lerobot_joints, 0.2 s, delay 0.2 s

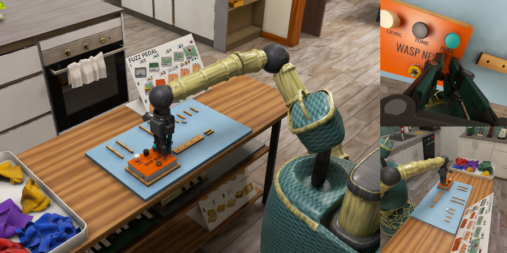R joints 133 8 75 94 -47 -81 75, 591 200 96, 0 0 -100, 3 -100 0, 12. Torso joints 280. Base. Camera -418 999 1080, 60 -56 -57, -68 -73 0
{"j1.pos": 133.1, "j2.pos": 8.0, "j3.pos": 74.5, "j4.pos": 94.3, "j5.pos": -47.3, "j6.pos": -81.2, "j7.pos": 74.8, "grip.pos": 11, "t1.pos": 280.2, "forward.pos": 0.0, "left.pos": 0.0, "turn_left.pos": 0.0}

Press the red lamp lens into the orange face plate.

{"j1.pos": 133.6, "j2.pos": 8.0, "j3.pos": 74.6, "j4.pos": 95.3, "j5.pos": -47.0, "j6.pos": -80.6, "j7.pos": 75.5, "grip.pos": 0, "t1.pos": 280.2, "forward.pos": 0.0, "left.pos": 0.0, "turn_left.pos": 0.0}
